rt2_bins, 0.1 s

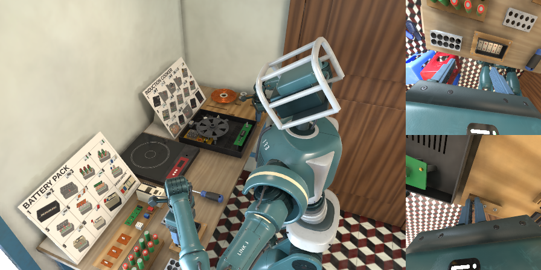R 302 -549 830, 0 -1 -100, 57 -82 1, 8. L 312 312 970, 0 -1 -100, 1 -100 1, 80. Base. Camera -23 805 1856, 34 -69 -64, -91 -41 -4

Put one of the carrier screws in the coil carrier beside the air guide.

0 128 128 128 128 128 128 255 128 128 128 128 128 128 70 128 128 128
